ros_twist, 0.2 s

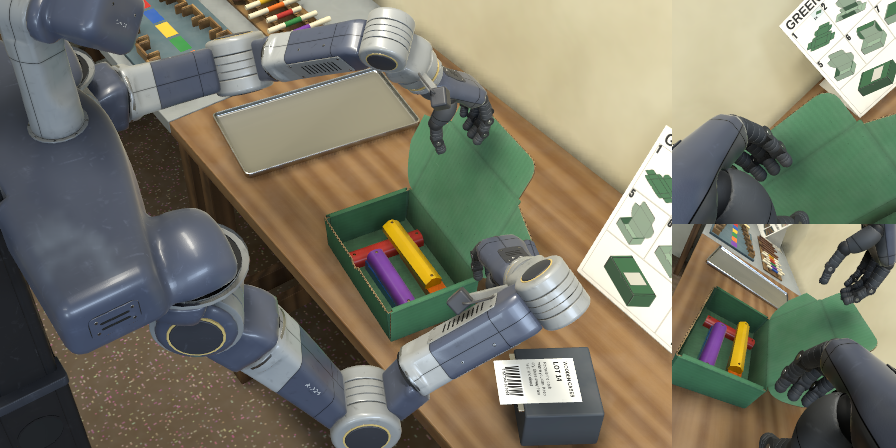R 492 -249 183, 10 24 -97, 36 90 26, 39, tips 15 20 124, 21 74 125, 4 74 126, -13 75 122, -27 77 110. L 592 -46 268, 0 0 -100, -99 15 0, 43, tips 15 -18 124, 21 -76 125, 4 -76 125, -12 -77 122, -27 -79 109. Base. Camera -173 -942 1259, 37 61 -70, 84 -54 -3

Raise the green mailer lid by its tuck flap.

right_twist: {linear: {x: 0.000, y: 0.000, z: 0.000}, angular: {x: 0.00, y: 0.00, z: 0.00}}
right_gripper: {position: 0.039}
right_thumb: {thumb_x: 0.000, thumb_y: 0.000, thumb_z: 0.000}
right_index: {index_x: 0.000, index_y: 0.000, index_z: 0.000}
right_middle: {middle_x: 0.000, middle_y: 0.000, middle_z: 0.000}
right_ring: {ring_x: 0.000, ring_y: 0.000, ring_z: 0.000}
right_little: {little_x: 0.000, little_y: 0.000, little_z: 0.000}
left_twist: {linear: {x: 0.166, y: -0.010, z: 0.045}, angular: {x: 0.00, y: 0.00, z: 0.00}}
left_gripper: {position: 0.043}
left_thumb: {thumb_x: 0.000, thumb_y: 0.000, thumb_z: 0.000}
left_index: {index_x: 0.000, index_y: 0.000, index_z: 0.000}
left_middle: {middle_x: 0.000, middle_y: 0.000, middle_z: 0.000}
left_ring: {ring_x: 0.000, ring_y: 0.000, ring_z: 0.000}
left_little: {little_x: 0.000, little_y: 0.000, little_z: 0.000}
cmd_vel: {linear: {x: 0.000, y: 0.000}, angular: {z: 0.00}}
